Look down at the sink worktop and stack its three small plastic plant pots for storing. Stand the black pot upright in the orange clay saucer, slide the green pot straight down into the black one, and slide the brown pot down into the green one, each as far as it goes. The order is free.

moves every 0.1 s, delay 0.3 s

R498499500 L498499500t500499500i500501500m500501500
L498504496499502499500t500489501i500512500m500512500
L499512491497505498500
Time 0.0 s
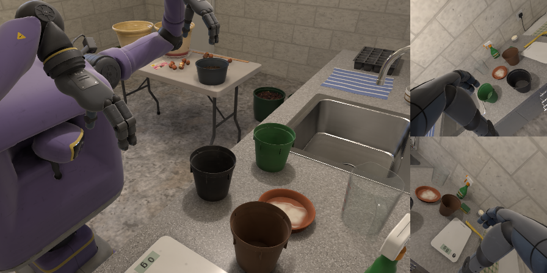C532 R454571370500600499582500442083t517489604i526592607m507592607e401556322 L494557478500600500418500558083t517511604i526408607m507408607e465573534

L500523485495508496500t500485501i500511500m500511500
L501531480493510495500t500487500i500511500m500511500
L501536477492512495500t500498500i500501500m500501500
L501538475491513494500t500490500i500507500m500504500
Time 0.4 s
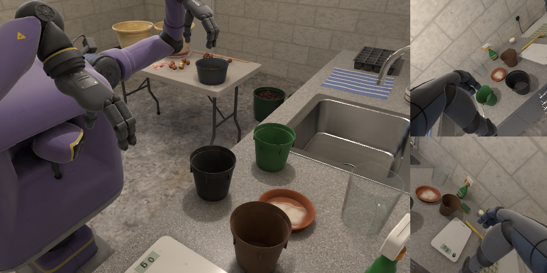C532 R454571371500600499582500442083t517489604i526592607m507592607e401556322 L494561475502600497421503562067t517501605i526419607m507419607e466576534

L501538475491513494500t500496500m500505500
L502538475491513494500i500505500m500505500
L502539475491514494500t500498500m500501500
L502539475491514494500t501486498i500510498m500505499e484548487
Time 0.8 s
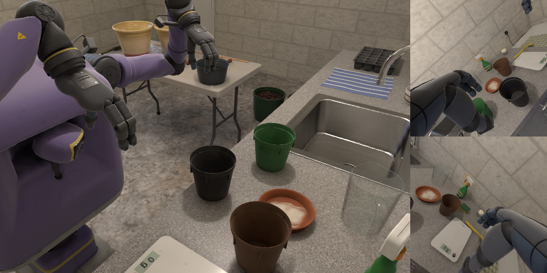C532 R454571371500600499582500442083t517489604i526592607m507592607e401556322 L496578465509598484434518573050t517491606i526425607m507425607e467595532

L502539475491513494500t500499500i500502500m500501500
L502538476491513494500t500504500m500501500
L501537476492512494500m500498500
L502536477492512494500i500499500m500499500
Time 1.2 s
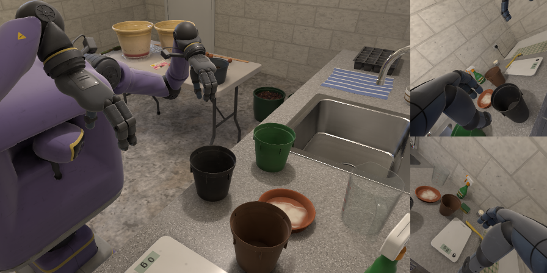C532 R454571371500600499582500442083t517489604i526592607m507592607e401556322 L498597452512594467455535582034t517482605i526432606m507432606e460622524

L502530481493510495500
L501522486495508496500
L499513491497505497500
hold
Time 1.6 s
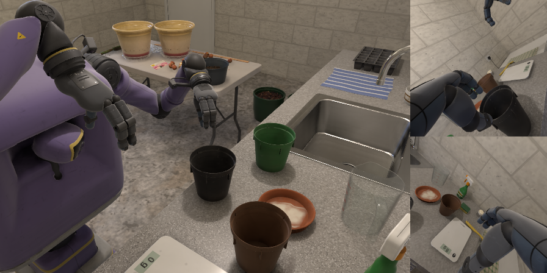C532 R454571371500600499582500442083t517489604i526592607m507592607e401556322 L499613442513588455473547584043t517489606i526431607m507431607e452636517

hold
L499498500
hold
L499501500t500494500i500505500m500505500
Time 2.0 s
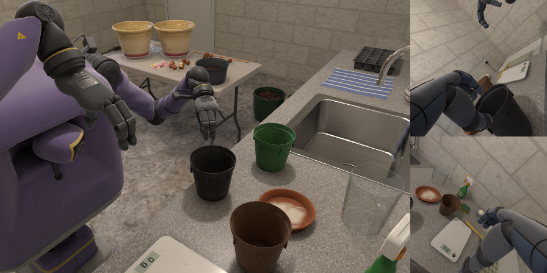C532 R454571371500600499582500442083t517489604i526592607m507592607e401556322 L499617439513587452478550584043t517489606i526430607m507430607e450639515

L499509499
L500518499i500505500m500505500
L500521499t500496500i500505500m500505500
L500520500t500496500i500505500m500505500
L499517500500500500500i500505500m500505500
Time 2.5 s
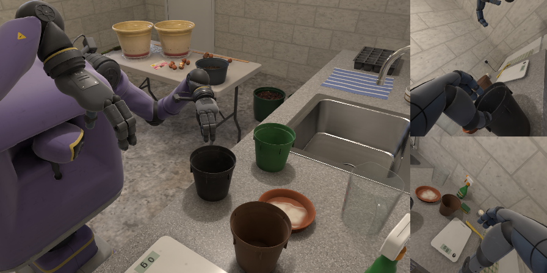C532 R454571371500600499582500442083t517489604i526592607m507592607e401556322 L500620439513587452478550584035t517485606i526435607m507435607e448640515

L498513500t500496500i500505500m500505500
Lt500496500i500505500m500505500
Lt500496500i500505500m500505500
L499499500t500496500i500505500m500505500
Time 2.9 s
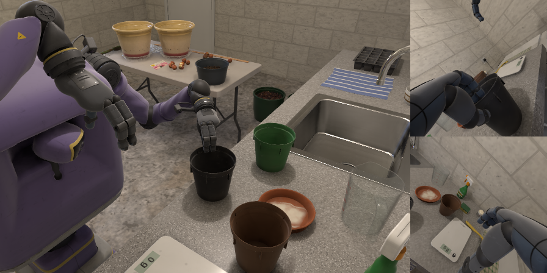C532 R454571371500600499582500442083t517489604i526592607m507592607e401556322 L500628439512587452478550584025t517481606i526440607m507440607e443643514

Lt500496500i500505500m500505500
Lt499495500i500505500m500505500
Lt499495500i500505500m500505500
Lt500495500i500505500m500505500
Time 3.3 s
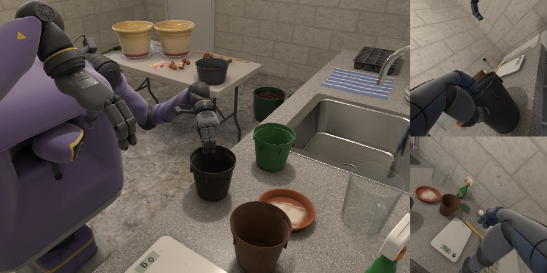C532 R454571371500600499582500442083t517489604i526592607m507592607e401556322 L500630439513587452478550584014t517476606i526447607m507447607e442644514

Lt500495500i500505500m500499500
Lt500495500i500504500m500498500
Lt501493498i500505498m500503499
Lt502482492i500513493m500508496
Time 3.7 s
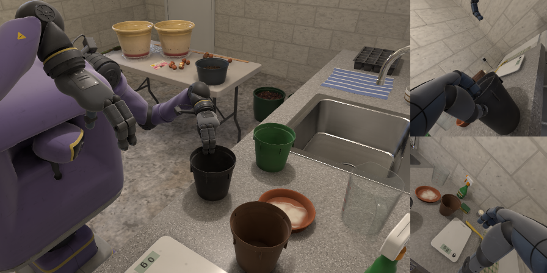C532 R454571371500600499582500442083t517489604i526592607m507592607e401556322 L500630439512587452478550584002t517470606i526452607m507452607e442644514

Lt504473486i500520488m500512494
Lt504472485i500520487m500512494
Lt504472485i500521487m500512494
hold
hold
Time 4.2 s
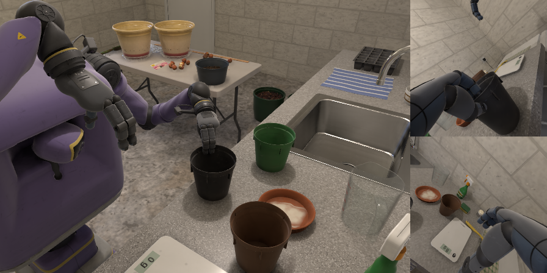C532 R454571371500600499582500442083t517489604i526592607m507592607e401556322 L500630439512587452478550584000t517467605i526454606m507454606e442644514

L498497499
L497496499
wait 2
L499487500499497500500
L501477498499494500500
L512472490499490499500e522494493
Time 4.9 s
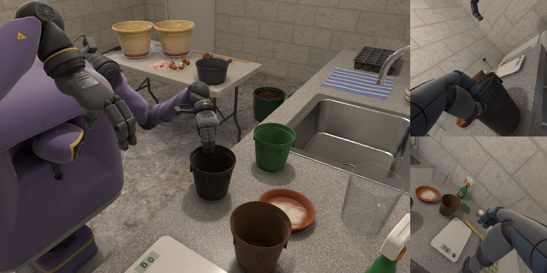C532 R454571371500600499582500442083t517489604i526592607m507592607e401556322 L500629439512587452478550584000t517467605i526454606m507454606e442644514

L525473481498486499500e532493486
L536478474498485499500e536493480
L542486471498486499500t503473486e535494474
L545491470498486498500e532496468
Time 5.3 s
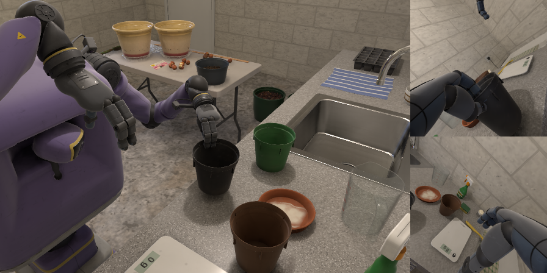C532 R454571371500600499582500442083t517489604i526592607m507592607e401556322 L502622437517586453471550581000t517467605i526454607m507454607e447642513

L544494469498486498500e528498464
L543496469498487498500e524498461
L541497471498488499500
L533498477498490499500
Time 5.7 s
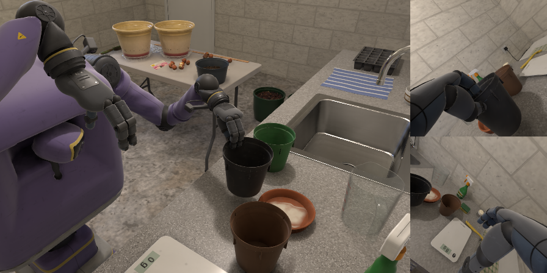C532 R454571371500600499582500442083t517489604i526592607m507592607e401556322 L520616425528585455455553572000t517467605i526454607m507454607e462639503

L523498483499492499500
L511499491
hold
hold
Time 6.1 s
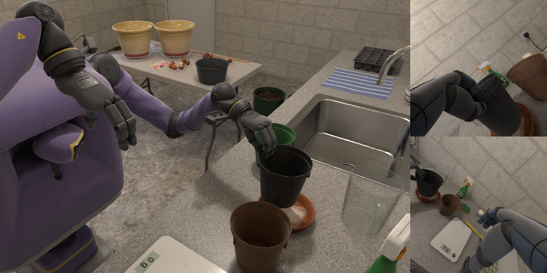C532 R454571370500600499582500442083t517489604i526592607m507592607e401556322 L538615414536584459444555562000t517467605i526454607m507454607e470638488

L498498500
L498500499499499499500
L498509499
L498518499
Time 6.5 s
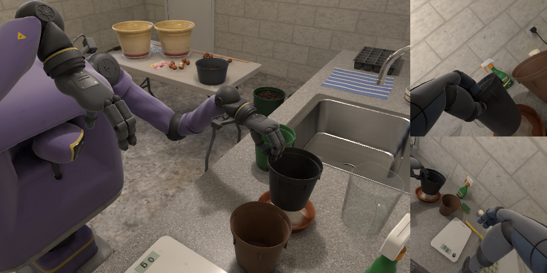C532 R454571371500600499582500442083t517489604i526592607m507592607e401556322 L542615412538584460442555560000t517467605i526454607m507454607e472637485

L499521500
L499520500
L498518500
L498514499
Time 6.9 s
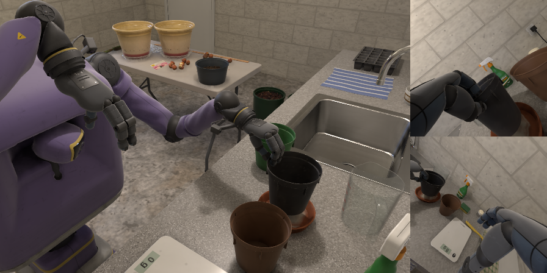C532 R454571370500600499582500442083t517489604i526592607m507592607e401556322 L541620411539583460441555559000t517467605i526454607m507454607e469640485

L498507500
hold
L499502500
Lt504474487m500513493
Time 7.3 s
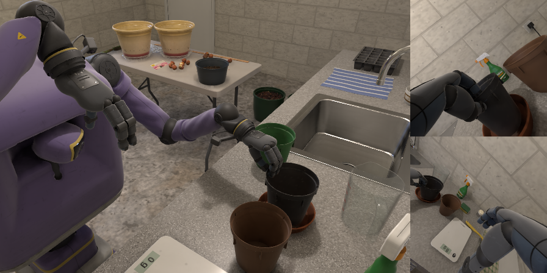C532 R454571371500600499582500442083t517489604i526592607m507592607e401556322 L541628411539583460442556559000t517467605i526454607m507454607e465643486

Lt503480491i500517490m500510495
L499501500t501493497i500506497m500503498
L499500500t500501500i500499500m500499500
L499499500t500503500i500497500m500497500
L499496500t500505500i500495500m500495500
L498485501t500518500i500483499m500487499
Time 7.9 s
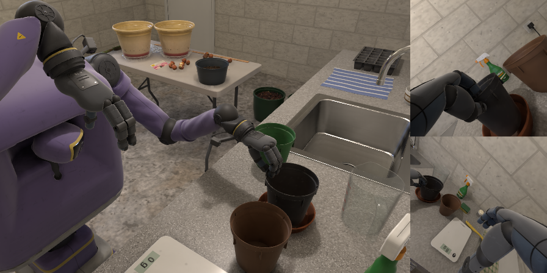C532 R454571371500600499582500442083t517489604i526592607m507592607e401556322 L541628411539583460442556559000t517468605i526453607m507453607e465643486

L498474504500499500500t500522500i500479499m500483499
L496473518500494501500t500515501i500484500m500485500
L494479534501489501500i500492500m500492500
L493488545501486501500e490504516
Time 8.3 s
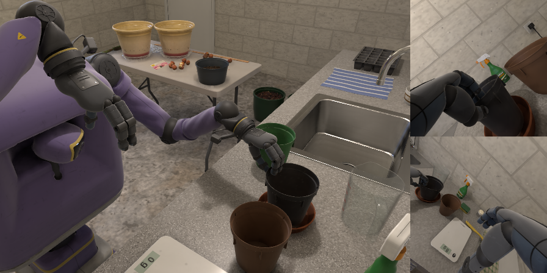C532 R454571370500600499582500442083t517489604i526592607m507592607e401556322 L541623412539583460441556559028t517482605i526438607m507438607e468641486

L493494551501484502500e485506518
L493498553501484502500e483506520
L493498553502484501500
L493499551502484501500
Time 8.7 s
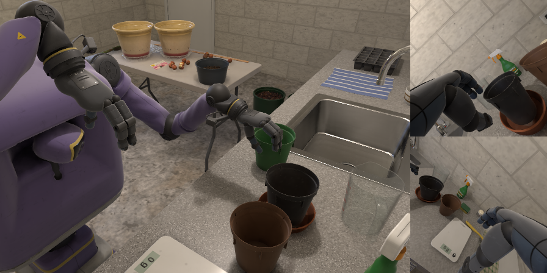C532 R454571371500600499582500442083t517489604i526592607m507592607e401556322 L540617427543584468431554549043t516489606i526431607m507431607e466641491

L494498548501484502500
L495498539501487502500
L496498527501491501500
L497498514501495500500
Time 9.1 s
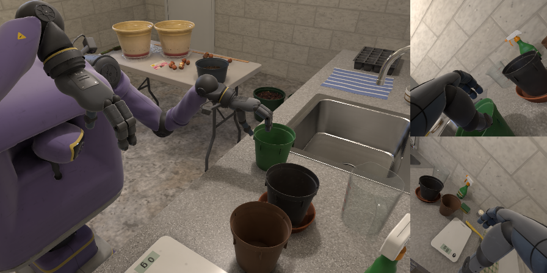C532 R454571371500600499582500442083t517489604i526592607m507592607e401556322 L538617450548586480421552532043t516489606i526430607m507430607e458643500

hold
hold
hold
L499499500
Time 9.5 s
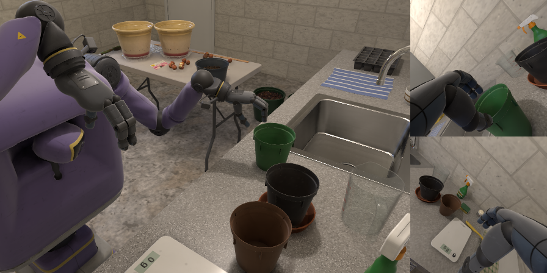C532 R454571371500600499582500442083t517489604i526592607m507592607e401556322 L537617460549586487417551522043t516489606i526430607m507430607e454644503

L499500500t500494500i500505500m500505500
L499508500
L499517500i500505500m500505500
L500521501500501500500t500496500i500505500m500505500
L500520500t500496500i500505500m500505500
L499516500t500496500i500505500m500505500
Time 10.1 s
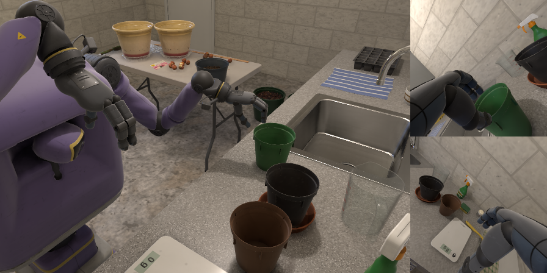C532 R454571371500600499582500442083t517489604i526592607m507592607e401556322 L537619460549586487417550523036t517485606i526434607m507434607e453645503

L498512500t500495500i500505500m500505500
L498506500t500495500i500505500m500505500
Lt500495500i500505500m500505500
Lt500495500i500505500m500505500
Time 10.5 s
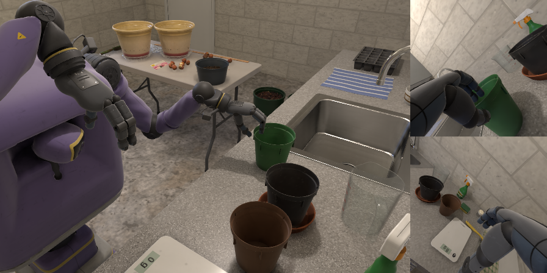C532 R454571371500600499582500442083t517489604i526592607m507592607e401556322 L537628461548586486417550523026t517481606i526440607m507440607e447648503

Lt500494500i500505500m500505500
Lt500494500i500505500m500505500
Lt500494500i500505500m500505500
Lt500494500i500505500m500505500
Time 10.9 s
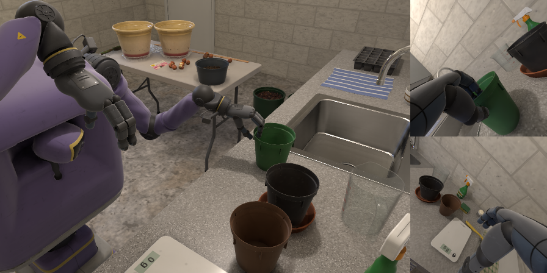C532 R454571371500600499582500442083t517489604i526592607m507592607e401556322 L537630461548586486417550523014t517475606i526446607m507446607e445648503

Li500505500m500505500
Lt500493497i500504498m500502499
Lt502481492i500511494m500505497
Lt504471485i500517489m500509495
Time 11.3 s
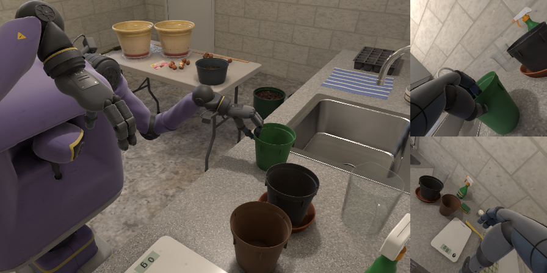C532 R454571371500600499582500442083t517489604i526592607m507592607e401556322 L537630461548586486417550523002t517469606i526452607m507452607e445648503

Lt504470484i500519488m500510494
Li500520487m500512494
hold
L499496500
L499488499500501500500
L498478498500502499500
L498466492500504498500
